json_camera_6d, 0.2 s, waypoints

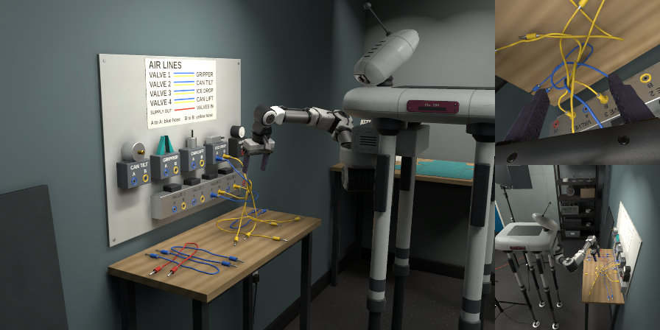R 25 14 1867, -17 87 47, -86 11 -51, 71. Base. Camera 1491, 0 -98 -19
{"arm": {"position": [0.025, 0.014, 1.867], "rotation": [0.490, 0.483, -0.726, -0.856, 0.107, -0.506], "gripper": 0.071}, "base": [0.000, 0.000, 0.000]}

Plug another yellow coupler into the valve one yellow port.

{"arm": {"position": [0.029, 0.053, 1.862], "rotation": [0.405, 0.472, -0.783, -0.906, 0.090, -0.414], "gripper": 0.070}, "base": [0.000, 0.000, 0.000]}
